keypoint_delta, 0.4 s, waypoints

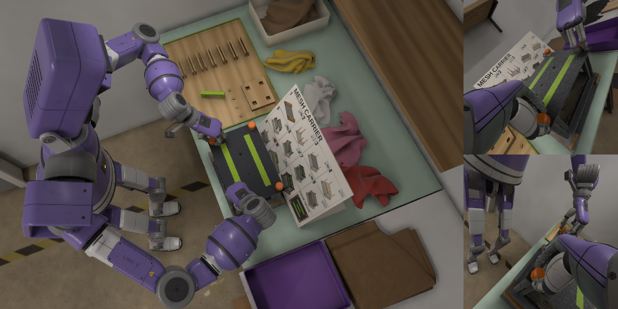R -44 1226 290, 0 100 -1, -54 1 84, 17, tips 15 30 124, 24 62 126, 6 63 125, -10 41 60. L -131 1226 513, 0 100 1, -98 0 19, 17, tips 16 -31 125, 24 -63 125, 6 -63 125, -10 -40 61. Base. Camera 1414, -5 94 35, 100 5 0

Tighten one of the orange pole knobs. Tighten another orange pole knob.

R499500499475499511527499492t503524491i498488496m500490496r500501496 L499501502525500509476500487t501477492i498512496m500512495r500499496 B499500500
